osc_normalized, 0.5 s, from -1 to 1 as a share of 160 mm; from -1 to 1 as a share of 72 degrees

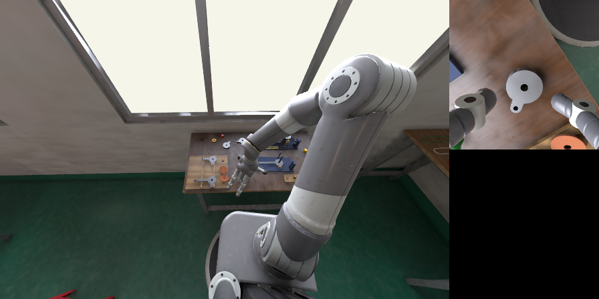R 411 81 819, 0 0 -100, -84 54 0, 61, tips 0 -43 176, 30 124 157, 0 41 178, -30 125 157. Base. Camera 13 164 1595, 59 6 -81, 10 -100 0

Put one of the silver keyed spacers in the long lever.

[0.000, 0.003, -0.045, 0.000, 0.000, 0.000, 0.19, 0.000, 0.000, 0.000, 0.000, 0.000, 0.000, 0.000, 0.000, 0.000, 0.000, 0.000, 0.000, 0.000, 0.000, 0.000]
